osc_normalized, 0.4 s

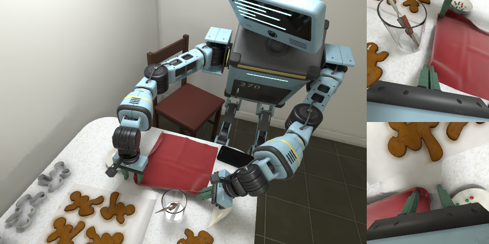R 692 -405 14, 9 0 -100, 0 -100 0, 46. L 683 -148 28, 8 -67 -74, -99 -12 0, 2. Camera 1030 -128 722, -68 -19 -70, -30 95 4

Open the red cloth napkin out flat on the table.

[0.054, -0.213, 0.004, 0.024, -0.057, -0.219, 0.17, 0.000, 0.000, 0.000, 0.000, 0.000, 0.000, 0.99]
